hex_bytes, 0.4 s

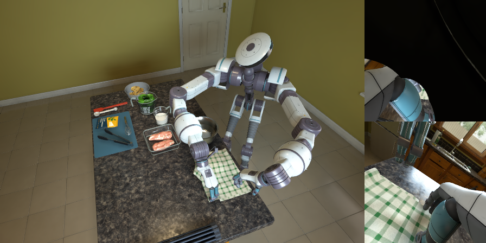R 119 1128 722, 0 100 0, 32 0 -95, 60, tips 21 18 153, 30 98 154, 6 98 154. L 302 1043 682, 0 100 0, 75 0 -66, 60, tips 21 -18 153, 30 -98 154, 6 -99 154. Camera 1156, -2 65 76, 100 3 0

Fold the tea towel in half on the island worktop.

80680085F8008008007F38008008008008008008008008008008008008008008007F4800800800800800800800800800
